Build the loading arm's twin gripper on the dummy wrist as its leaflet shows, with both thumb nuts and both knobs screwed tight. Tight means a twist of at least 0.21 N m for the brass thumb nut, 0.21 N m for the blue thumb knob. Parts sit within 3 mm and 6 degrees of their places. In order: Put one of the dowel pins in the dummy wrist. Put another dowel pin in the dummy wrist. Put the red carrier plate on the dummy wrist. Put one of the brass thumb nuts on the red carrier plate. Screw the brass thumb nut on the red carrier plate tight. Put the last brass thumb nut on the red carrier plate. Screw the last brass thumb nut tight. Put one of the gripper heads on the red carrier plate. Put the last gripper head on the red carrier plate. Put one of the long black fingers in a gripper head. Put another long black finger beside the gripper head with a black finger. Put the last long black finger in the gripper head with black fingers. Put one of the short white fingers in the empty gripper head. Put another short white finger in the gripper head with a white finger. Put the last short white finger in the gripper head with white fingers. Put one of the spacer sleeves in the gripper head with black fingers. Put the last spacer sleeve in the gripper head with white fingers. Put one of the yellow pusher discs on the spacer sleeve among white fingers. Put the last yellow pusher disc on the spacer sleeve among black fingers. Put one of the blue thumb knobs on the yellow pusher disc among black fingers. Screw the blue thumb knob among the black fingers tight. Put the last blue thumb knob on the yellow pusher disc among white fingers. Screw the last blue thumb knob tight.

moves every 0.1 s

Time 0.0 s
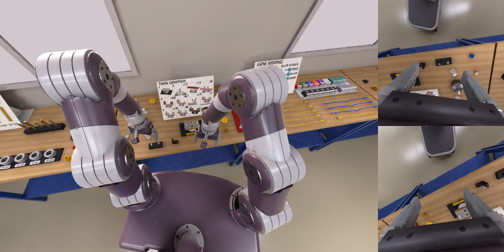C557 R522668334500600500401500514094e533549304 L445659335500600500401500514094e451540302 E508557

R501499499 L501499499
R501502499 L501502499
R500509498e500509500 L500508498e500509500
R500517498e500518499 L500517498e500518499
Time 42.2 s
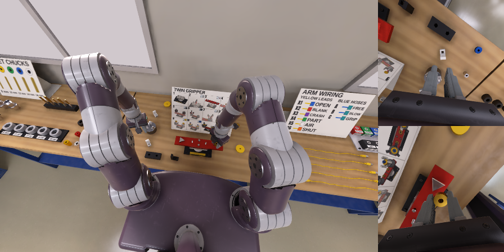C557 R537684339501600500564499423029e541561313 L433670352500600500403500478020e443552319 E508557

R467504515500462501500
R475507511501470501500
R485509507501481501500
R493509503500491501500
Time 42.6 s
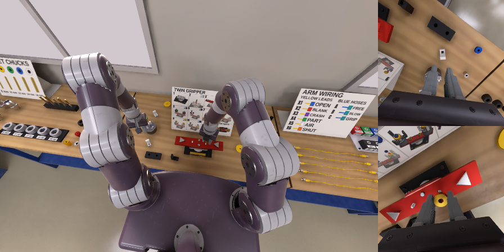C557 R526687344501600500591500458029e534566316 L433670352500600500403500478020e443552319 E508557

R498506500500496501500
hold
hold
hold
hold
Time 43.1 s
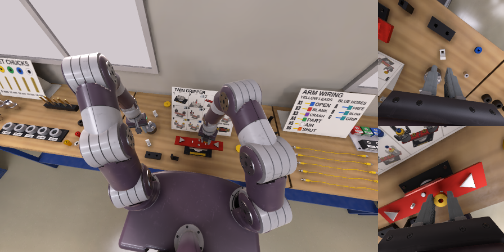C557 R525688344500600500592500461029e533567317 L433670352500600500403500478020e443552319 E508557

hold
R501501499
R502503499
R502504498
R502503498
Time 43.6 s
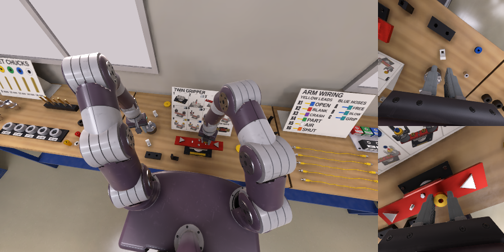C557 R525690344500600500592500461029e533568317 L433670352500600500403500478020e443552319 E508557

R501503498
R501503499
R501503499
R501504499
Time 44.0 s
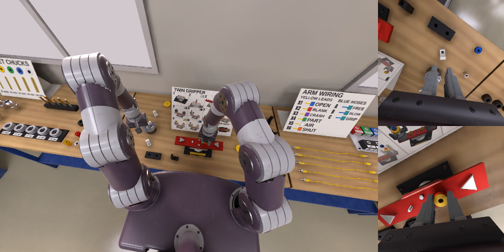C557 R525691344500600500592500461029e533570318 L433670352500600500403500478020e443552319 E508557

R501504499
R501502499
R501501499
R501501499
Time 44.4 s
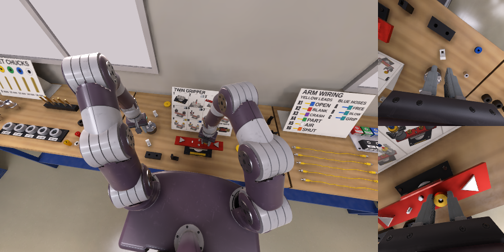C557 R525693344500600500592500461029e533571319 L433670352500600500403500478020e443552319 E508557

R501501499
hold
hold
R501500499500517500500
R501499499500535500500
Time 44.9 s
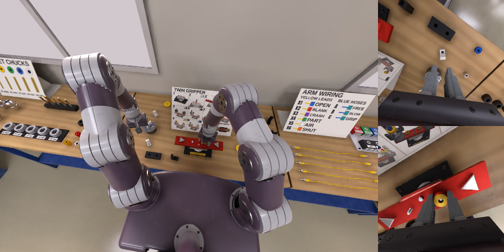C557 R525693344500600500588500453029e533571319 L433670352500600500403500478020e443552319 E508557

R501499500500547500500
R501499500500553500500
R501499500500556500500
R501499500500557500500
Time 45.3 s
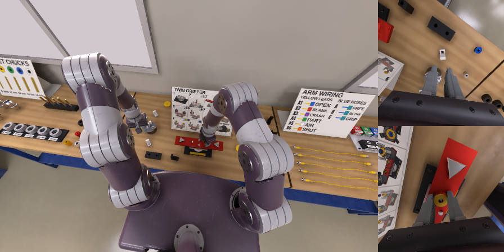C557 R525693344500600500530500405029e533571319 L433670352500600500403500478020e443552319 E508557

R501499500500556500500
R501499500500557500500
R501499499500558500500
R501499499500557500500
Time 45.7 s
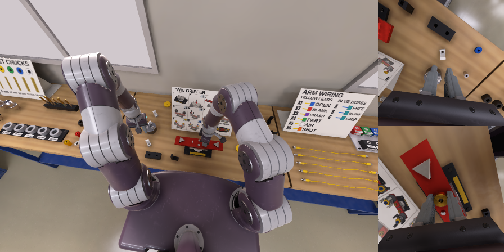C557 R525693345500600500448500415029e533571319 L433670352500600500403500478020e443552319 E508557

R501499500500556500500
R501499500500557500500
R501499500500557500500
R501499500500557500500
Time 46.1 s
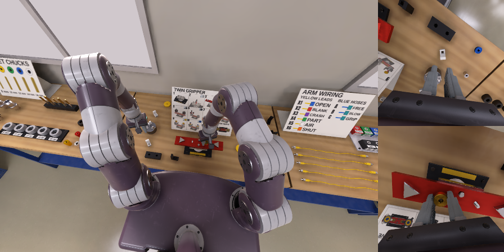C557 R525693345500600500401500483029e533571319 L433670352500600500403500478020e443552319 E508557

R501499499500557500500
R501499499500556500500
R501499499500556500500
R501499499501558500500
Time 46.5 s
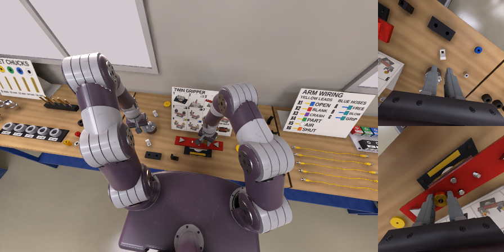C557 R525693345500600500422500563029e533571319 L433670352500600500403500478020e443552319 E508557

R501499499501557500500
R501499500500557500500
R500499500500557500500
R500499500501558500500
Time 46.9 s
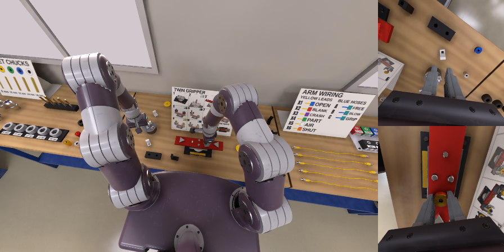C557 R525693345500600500497500600029e533572319 L433670352500600500403500478020e443552319 E508557

R500499500501556500500
R500499500501555500500
R500499499501550500500
R500499499501541500500
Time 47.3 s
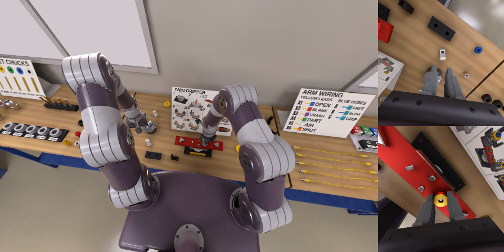C557 R525693344500600500570500571029e533571318 L433670352500600500403500478020e443552319 E508557

R500499500501524500500
hold
R501499500501501500500
hold
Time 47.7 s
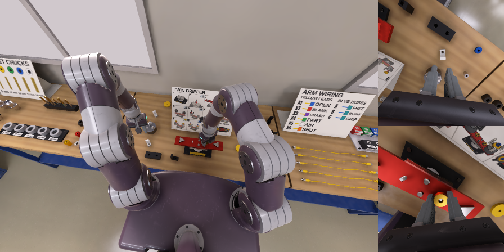C557 R525693344500600500584500554029e533572318 L433670352500600500403500478020e443552319 E508557

R501499500501500500514
R501499500500500500511
hold
hold
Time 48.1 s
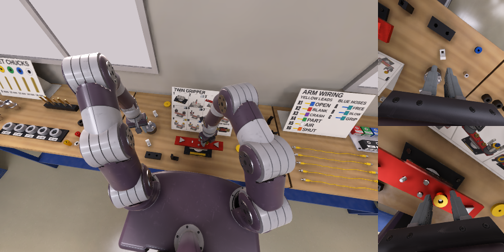C557 R525693344500600500584500554040e533572318 L433670352500600500403500478020e443552319 E508557

R500499498501496500500
R500499498501482500500
R501499499500467500500
R501500499500454500500
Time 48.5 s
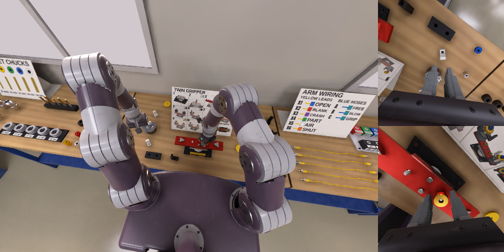C557 R525693344500600500568500574040e533571318 L433670352500600500403500478020e443552319 E508557

R501500499500445500500
R500499499500443500500
R500499499500442500500
R501499498500442500500
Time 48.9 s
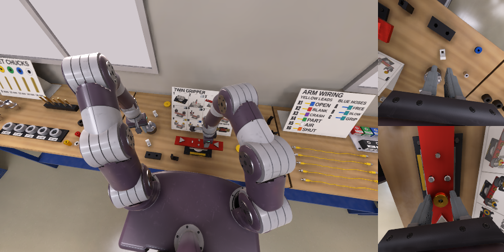C557 R525693344500600500490500600040e533571318 L433670352500600500403500478020e443552319 E508557

R501499498500442500500
R501499499500442500500
R501499499500442500500
R501499499500442500500
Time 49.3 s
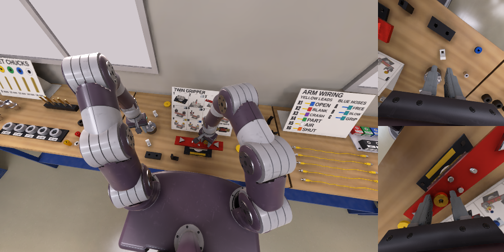C557 R525693344500600500418500557040e533571318 L433670352500600500403500478020e443552319 E508557

R501500499500441500500
R500500499500441500500
R500500499500442500500
R501499499500442500500
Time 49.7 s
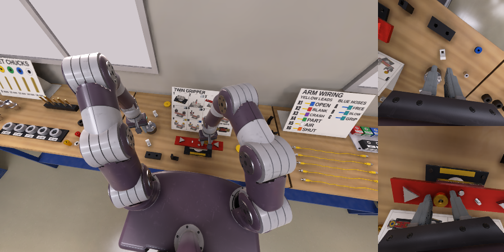C557 R525693344500600500404500473040e533572318 L433670352500600500403500478020e443552319 E508557

R501499499500443499500e499499504 Le500501500
R501499499500442499500
R500499499500442500500
R501499499500442500500
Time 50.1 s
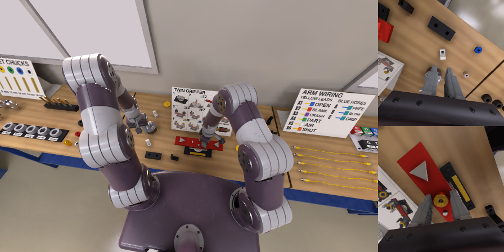C557 R525693344500600500459500409040e532571319 L433671352500600500403500478020e443552319 E508557

R501499499500443500500
R501499499500442500500
R501499499500442500500
R501499499500442500500
